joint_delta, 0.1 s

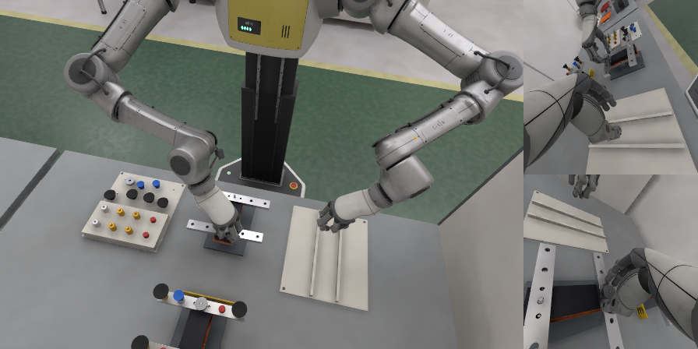R joints 54 36 -76 104 42 -50 31, 604 4 103, 0 -2 -100, 58 82 -2, 36, tips 14 25 134, 26 77 135, 6 77 136, -11 44 71. L joints 34 73 -53 116 87 -44 -27, 540 295 134, 0 0 -100, -37 93 0, 40, tips 14 -23 134, 26 -79 135, 7 -79 135, -11 -43 71. Torso joints 890. Base. Camera 968 137 860, -59 -8 -80, -20 98 5

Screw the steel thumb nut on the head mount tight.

R589521437456775611179501t500500500i500499500m500500500r500500500 L500500500500501500500500t500500500i500500500m500500500r500500500 B500500500
